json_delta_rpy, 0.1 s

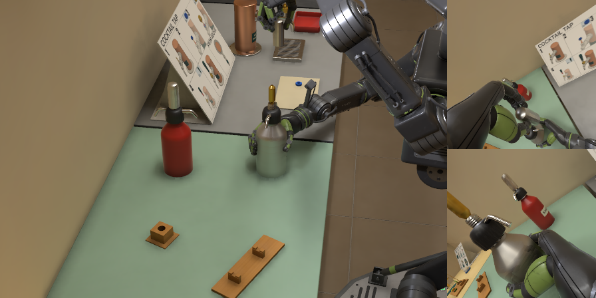R 440 104 89, -12 98 -14, 99 12 1, 66, tips 15 6 124, 21 87 125, 4 87 125, -12 89 122, -27 95 107. L 453 -5 390, -5 -4 -100, -96 -27 6, 20, tips 15 -29 124, 23 -65 125, 6 -64 124, -10 -43 56, -22 -42 51. Base. Camera 25 1679 1226, 27 -77 -57, -95 -31 -2

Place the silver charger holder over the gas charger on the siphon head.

{"right": {"grip": 0.53}, "left": {"position": {"x": -1.8, "y": 12.2, "z": -3.7}, "rotation": {"roll": 0.1, "pitch": -0.1, "yaw": 8.1}, "grip": 0.05}}
